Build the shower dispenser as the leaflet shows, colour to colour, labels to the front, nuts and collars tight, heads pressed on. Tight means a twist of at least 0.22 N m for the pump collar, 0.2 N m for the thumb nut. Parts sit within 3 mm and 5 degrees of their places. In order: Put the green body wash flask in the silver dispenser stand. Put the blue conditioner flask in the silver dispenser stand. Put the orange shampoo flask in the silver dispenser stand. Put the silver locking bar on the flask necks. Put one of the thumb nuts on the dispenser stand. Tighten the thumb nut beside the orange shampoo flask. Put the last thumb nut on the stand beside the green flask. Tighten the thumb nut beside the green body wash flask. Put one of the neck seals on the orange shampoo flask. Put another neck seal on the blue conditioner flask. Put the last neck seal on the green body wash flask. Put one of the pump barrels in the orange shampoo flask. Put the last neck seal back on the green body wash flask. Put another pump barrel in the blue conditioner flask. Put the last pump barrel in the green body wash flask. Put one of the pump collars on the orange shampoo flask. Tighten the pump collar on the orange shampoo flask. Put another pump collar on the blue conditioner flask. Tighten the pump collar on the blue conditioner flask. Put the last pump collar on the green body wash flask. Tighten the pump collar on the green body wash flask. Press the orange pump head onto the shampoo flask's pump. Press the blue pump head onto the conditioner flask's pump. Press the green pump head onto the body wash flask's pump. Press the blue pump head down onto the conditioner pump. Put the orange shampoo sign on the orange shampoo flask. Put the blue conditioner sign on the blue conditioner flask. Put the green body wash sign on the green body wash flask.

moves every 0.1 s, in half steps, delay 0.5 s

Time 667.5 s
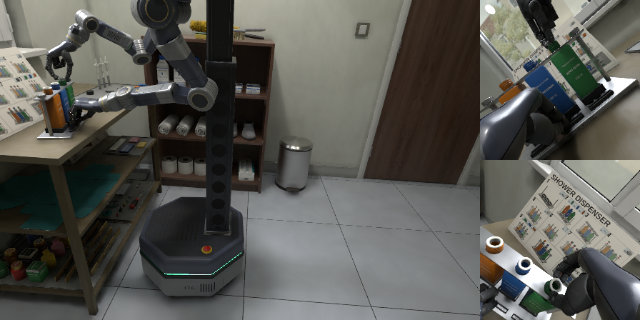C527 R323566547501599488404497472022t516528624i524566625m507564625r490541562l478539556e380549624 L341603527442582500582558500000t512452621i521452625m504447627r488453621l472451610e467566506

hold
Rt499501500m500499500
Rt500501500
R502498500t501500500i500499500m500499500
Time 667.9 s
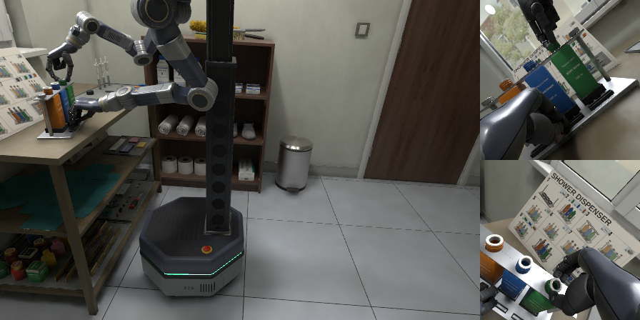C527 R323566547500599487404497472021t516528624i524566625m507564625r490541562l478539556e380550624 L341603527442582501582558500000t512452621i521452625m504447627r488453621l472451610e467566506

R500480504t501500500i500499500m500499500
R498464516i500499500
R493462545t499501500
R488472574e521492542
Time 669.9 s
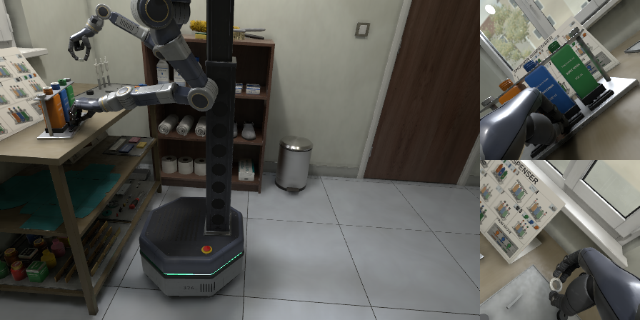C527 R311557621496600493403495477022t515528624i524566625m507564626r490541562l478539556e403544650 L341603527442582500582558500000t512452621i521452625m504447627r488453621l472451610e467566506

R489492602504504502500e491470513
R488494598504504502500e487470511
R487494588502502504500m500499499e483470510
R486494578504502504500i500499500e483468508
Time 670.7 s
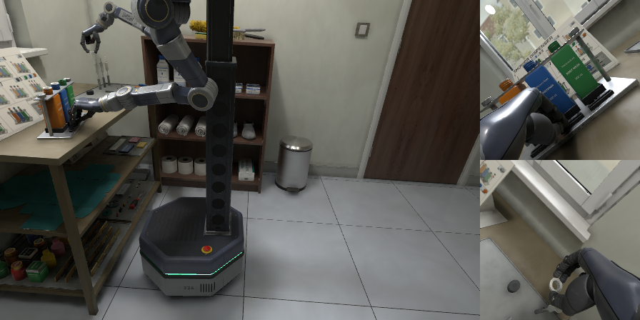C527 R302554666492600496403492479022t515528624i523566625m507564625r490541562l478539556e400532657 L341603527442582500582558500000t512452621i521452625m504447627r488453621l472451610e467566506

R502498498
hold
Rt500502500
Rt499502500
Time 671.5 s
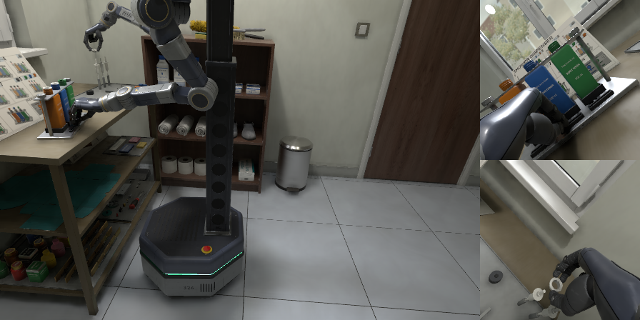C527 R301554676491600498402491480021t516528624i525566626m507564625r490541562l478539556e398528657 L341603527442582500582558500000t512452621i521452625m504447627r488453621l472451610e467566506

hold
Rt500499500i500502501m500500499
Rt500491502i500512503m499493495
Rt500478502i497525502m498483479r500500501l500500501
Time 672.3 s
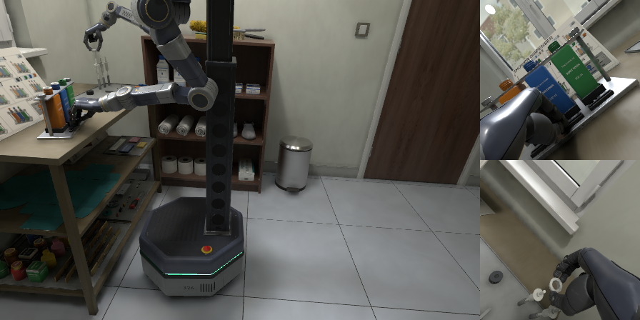C527 R301554676491600498402491480025t515526625i524569626m506563624r490541562l478539556e398528657 L341603527442582500582558500000t512452621i521452625m504447627r488453621l472451610e467566506

Rm500499494l501500501
Rl500500501
Rt500504501i500498501
R502512498t500514501i500490501
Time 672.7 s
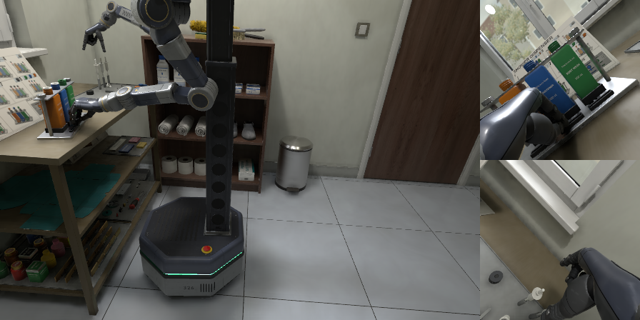C527 R301554676491600498402491480066t515492624i517601625m506544580r490540565l478539558e398528657 L341603527442582500582558500000t512452621i521452625m504447627r488453621l472451610e467566506

R502532498t500516501i500488501
R502546498t500513500i500487500
R500550498t500511500i500488500
R500542498t500514500i500488500
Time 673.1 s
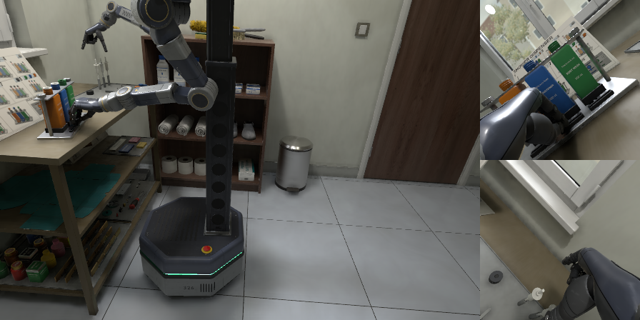C527 R301554676491600498402491480070t515489623i515604624m506543575r490541566l479539559e398528657 L341603527442582500582558500000t512452621i521452625m504447627r488453621l472451610e467566506

R502530498t500514500i500488500
R502520498t500511500i500488500
R502516498t500509500i500488500
R502510498t500508500i500489500
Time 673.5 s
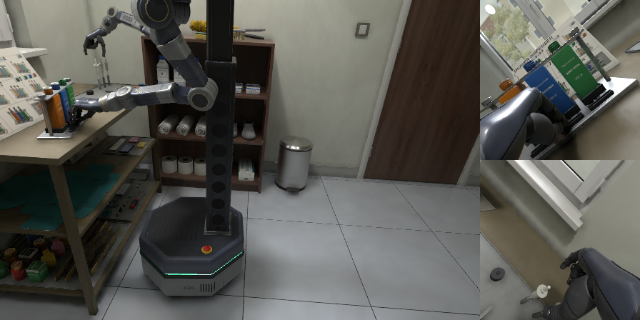C527 R301561676491600498402491480046t516505624i515590625m506543574r490541566l479539560e398531656 L341603527442582500582558500000t512452621i521452625m504447627r488453621l472451610e467566506

Rt500504500i500495500
Rt500503500i500496500
Rt500503499i500496499
Rt500501500i500499500
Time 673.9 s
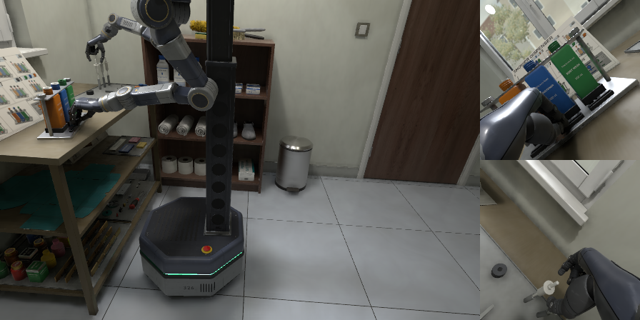C527 R301569676491600498402491480022t515521625i515573625m506543574r490541566l479539560e399535654 L341603527442582500582558500000t512452621i521452625m504447627r488453621l472451610e467566506

Rt500505499i500495499
R502496496t499499500i499501500
Rt499500500
hold
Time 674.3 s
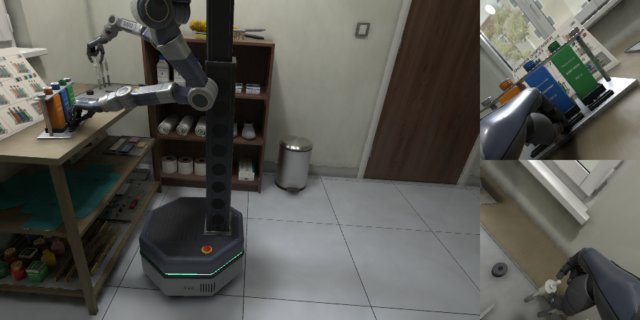C527 R301569676491600498402491480013t516526624i515566625m506543574r490541566l479539560e399535654 L341603527442582500582558500000t512452621i521452625m504447627r488453621l472451610e467566506

R502498498i500501500
hold
Rt500501500i500499500
Rt500505500i500496500
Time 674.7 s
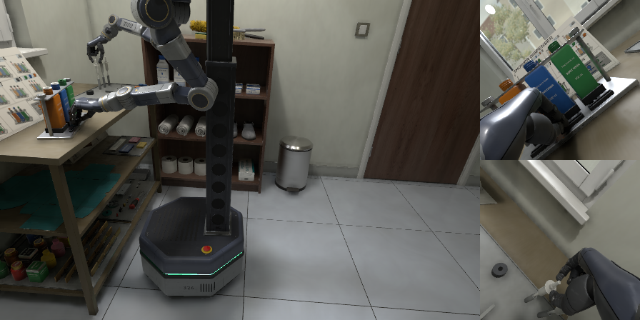C527 R300569676491600498402491480011t515528624i515565625m506543574r490541566l479539560e399535654 L341603527442582500582558500000t512452621i521452625m504447627r488453621l472451610e467566506

hold
Rt500504500i500496500
Rt500504500i500496500
Rt500504500i500496500
Rt500504500i500496500
Rt500504500i500496500
Rt500504500i501496500
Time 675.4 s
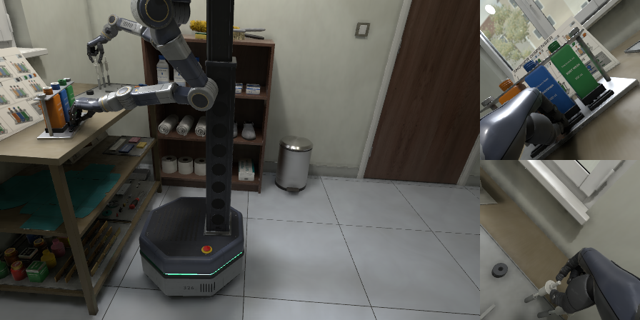C527 R300569676491600498402491480005t515532624i515562625m506543574r490541566l479539560e399535654 L341603527442582500582558500000t512452621i521452625m504447627r488453621l472451610e467566506

Rt500504500i501495500
Rt500501500i500499500
Rt500503498i500496498m500500498r500500499l500500499
Rm500500497r500500497l500500497
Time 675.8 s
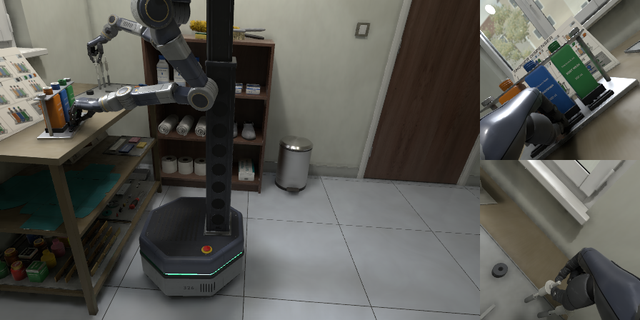C527 R300569676491600498402491480000t515536624i516557625m506543574r490541566l479539560e399535654 L341603527442582500582558500000t512452621i521452625m504447627r488453621l472451610e467566506

Rt501506498i501494498m500500497
Ri501495499m500500497r500500497
Rm500500497l501501498
Rr499501498
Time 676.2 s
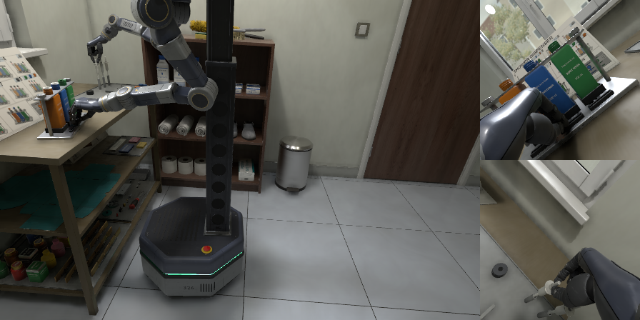C527 R300569676491600498402491480000t515537625i516556626m506543574r490541566l479539559e399535654 L341603527442582500582558500000t512452621i521452625m504447627r488453621l472451610e467566506

hold
R502486498
R502470498
R500450498
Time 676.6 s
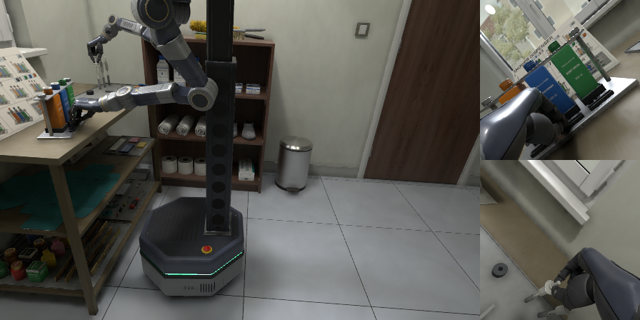C527 R300569676491600498402491480000t515538624i516555626m506543570r491541562l479539556e399535654 L341603527442582500582558500000t512452621i521452625m504447627r488453621l472451610e467566506

R502434498e496466515
R503416492e496458519
R504402483i501494498m500501499r500500499l500500499
R508408459500494500500
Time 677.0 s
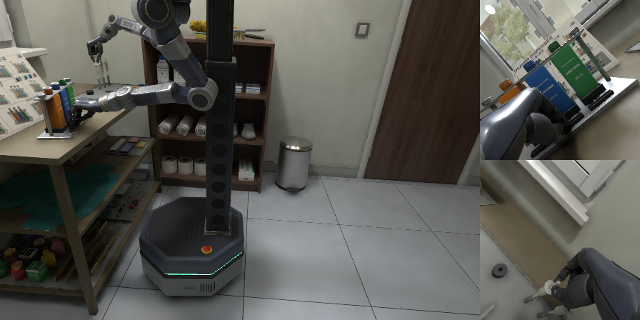C527 R300566676491600498402491480000t515538624i516555626m506543569r490541561l479540555e399534654 L341603527442582500582558500000t512452621i521452625m504447627r488453621l472451610e467566506

R515428428500486500500
R520450405500480500500t501506499m500500499
R523466395500476500500e504506500
R523476393500474498500e500506498
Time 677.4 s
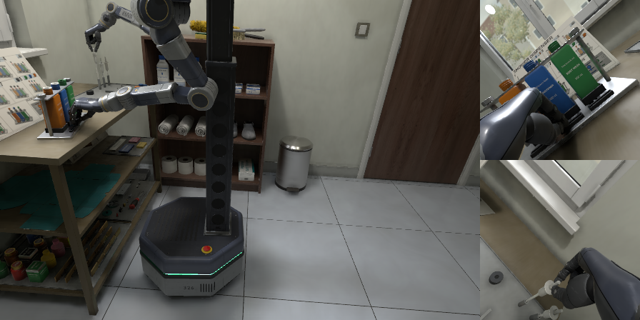C527 R301549674491600498402491480000t515538624i516555626m506543569r490541561l479540555e398526658 L341603527442582500582558500000t512452621i521452625m504447627r488453621l472451610e467566506

R523482393500472498500e493510493
R519484389498472500500e487510489
R517484390498474500500e483506488
R519486389500474498500e478504486
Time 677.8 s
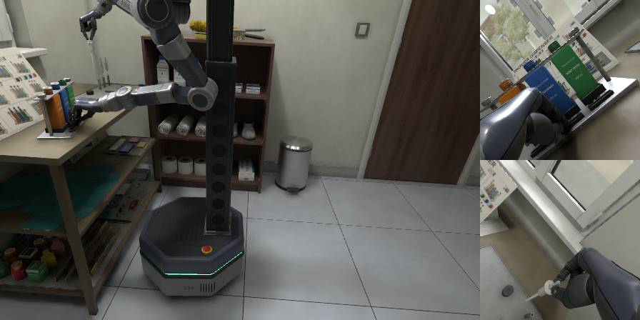C527 R304537655491600498406491467000t515538624i517555626m506544568r490541560l478540554e398526658 L341603527442582500582558500000t512452621i521452625m504447627r488453621l472451610e467566506

R521488391500472498500e476504484
R519488391498472500500e472502483
R517486394498474500500e468498481
R517484394500474500500e463494478
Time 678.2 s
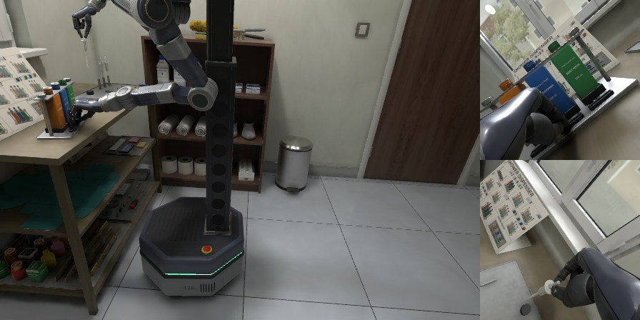C527 R308533632492600496415491449000t515538625i517555626m506544567r490541560l478540554e396528656 L341603527442582500582558500000t512452621i521452625m504447627r488453621l472451610e467566506

R519484391500474500500e459490474
R521484389500474500500e459492470
R523484391500474500500e456488466
R523484391500472500500e456486464
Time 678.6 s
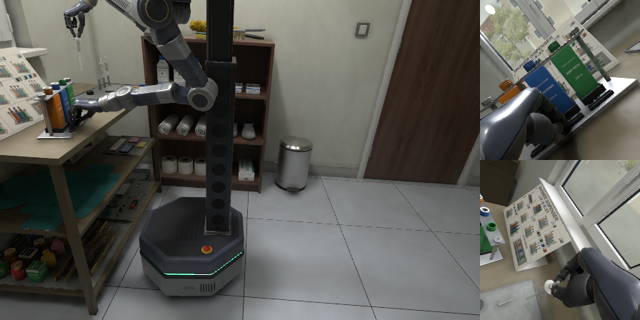C527 R312531608493600494427491432000t515538625i517555626m506544567r490541560l478540554e390528653 L341603527442582500582558500000t512452621i521452625m504447627r488453621l472451610e467566506

R521484393498474500500e453484459
R521484393498474500500e453482455
R521484391500474500500e452480449
R521486391500474500500e454480443
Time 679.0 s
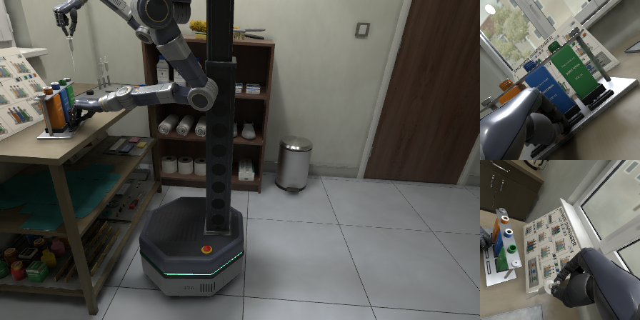C527 R316527584495600494442492419000t515538625i517555626m506544567r490541560l478540554e380525646 L341603527442582500582558500000t512452621i521452625m504447627r488453621l472451610e467566506

R519488391498474500500e457482438
R517486392498474500500e459478432
R517482394500474500500
R519484393500474500500
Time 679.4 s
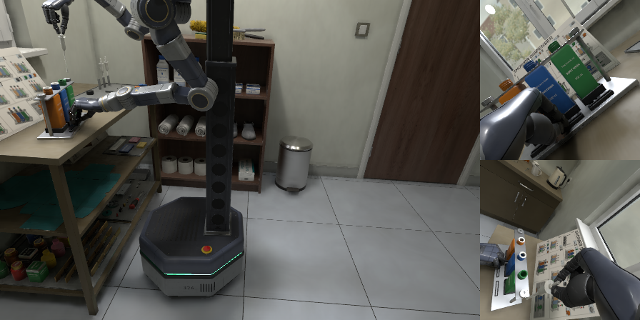C527 R321524560497600492460492409000t515538625i517555626m506544567r490541560l478540554e370521636 L341603527442582500582558500000t512452621i521452625m504447627r488453621l472451610e467566506

R519486393498474500500
R518492402498474502500
R517500416500476502500e485480431
R514512440500484500500e493492456
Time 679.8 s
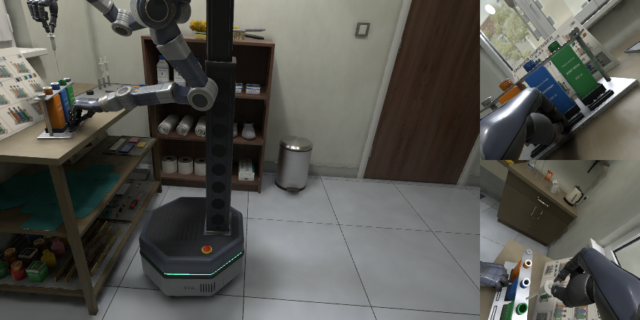C527 R324521537499600492479492403000t515538625i517555626m506544567r490541560l478540554e360515621 L341603527442582500582558500000t512452621i521452625m504447627r488453621l472451610e467565506

R508522465498492500500
R506520485
R504508496
R502500500
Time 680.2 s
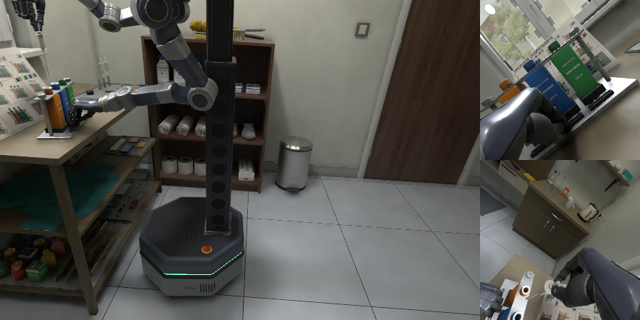C527 R328520515500600492499492400000t515538625i517555626m506544567r490541560l478540554e355511603 L341603527442582501582558500000t512452621i521452625m504447627r488453621l472451610e467566506

hold
hold
hold
hold
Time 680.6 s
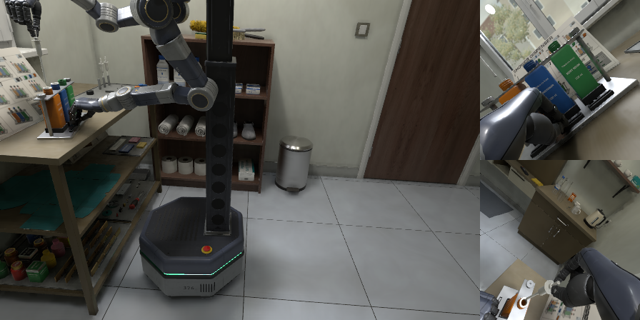C527 R329523510500600491502491400000t515538625i517555626m506544567r490541560l478540554e355512600 L341603527442582501582558500000t512452621i521452625m504447627r488453621l472451610e467566506

R500500502
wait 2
R502502502498500502500
R502504504495500507500
R502506504493500509500
